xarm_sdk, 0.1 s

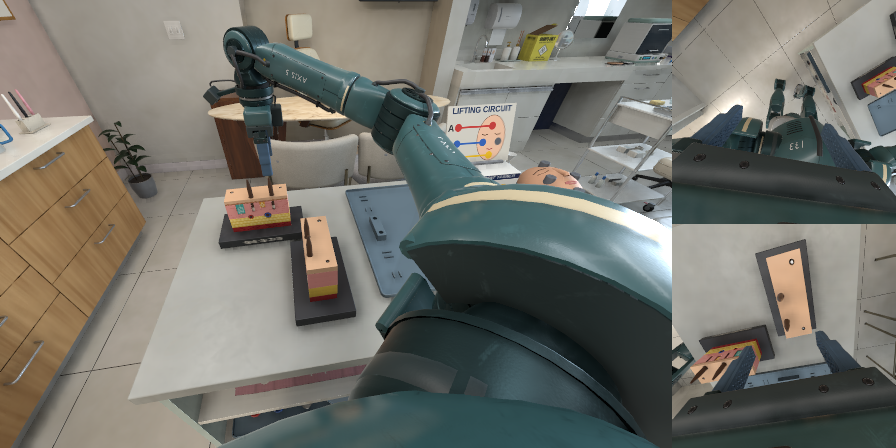R 538 -401 1101, 0 0 -100, 75 -66 0, 85. L 257 131 1387, 0 0 -100, 0 -100 0, 110. Base. Head -52 40. Camera 82 -67 1370, 47 -60 -64, -79 -62 0
right.set_servo_cartesian([538.3, -401.1, 1100.7, -179.9, -0.2, 48.9])
right.set_gripper_position(657)
left.set_servo_cartesian([257.1, 130.9, 1387.3, 179.9, 0.0, 0.1])
left.set_gripper_position(850)
base.move(0.0, 0.0, 0.0)
head.move(-51.9, 39.9)

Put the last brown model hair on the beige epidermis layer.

right.set_servo_cartesian([523.9, -401.8, 1116.8, -179.8, -0.1, 48.9])
right.set_gripper_position(706)
left.set_servo_cartesian([257.0, 130.8, 1387.4, 179.9, 0.0, 0.1])
base.move(0.0, 0.1, 0.0)
